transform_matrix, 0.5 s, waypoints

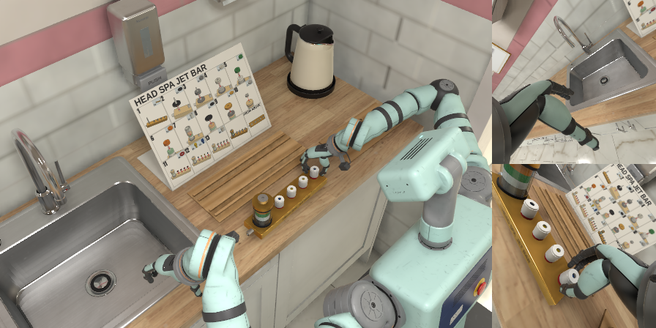R 484 -106 53, -1 0 -100, 93 38 -1, 32, tips 12 17 104, 21 61 106, 5 61 105. L 356 478 272, 1 1 -100, -91 -42 -1, 81, tips 13 10 103, 18 -89 104, 3 -90 105. Base. Camera -88 690 1118, 50 -46 -73, -68 -73 -1
right matrix: -0.377 0.926 -0.008 0.484 0.926 0.377 -0.004 -0.106 -0.001 -0.009 -1.000 0.053; gripper: 0.032; thumb: 0.012 0.017 0.104; index: 0.021 0.061 0.106; middle: 0.005 0.061 0.105
left matrix: 0.419 -0.908 0.005 0.356 -0.908 -0.419 0.006 0.478 -0.003 -0.007 -1.000 0.272; gripper: 0.081; thumb: 0.013 0.010 0.103; index: 0.018 -0.089 0.104; middle: 0.003 -0.090 0.105
base: 0.000 0.000 0.000

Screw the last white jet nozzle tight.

right matrix: -0.987 0.160 -0.006 0.485 0.160 0.987 -0.005 -0.108 0.006 -0.006 -1.000 0.053; gripper: 0.033; thumb: 0.012 0.016 0.104; index: 0.021 0.062 0.106; middle: 0.005 0.062 0.105
left matrix: 0.419 -0.908 0.005 0.356 -0.908 -0.419 0.007 0.478 -0.004 -0.007 -1.000 0.272
